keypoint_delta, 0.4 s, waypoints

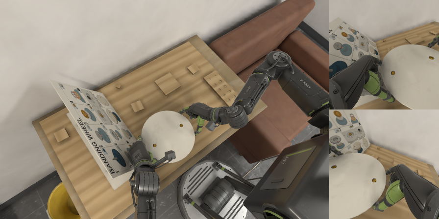R 159 773 288, -32 93 -20, -56 -1 83, 67, tips 15 -10 122, 15 100 125, 6 43 75, -10 40 66, -21 39 60. L -3 772 170, 29 92 24, 63 0 -78, 74, tips 11 14 121, 16 -108 123, 6 -43 74, -10 -40 67, -21 -39 60. Base. Camera 904, 7 91 41, 100 -8 0

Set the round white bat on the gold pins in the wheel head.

R507500504497500503502500494t504502501i503494502m500500500r500500500l500500500 L497500498497500505505500496t507495502i502499499m500500500r500500500l500500500 B500500500
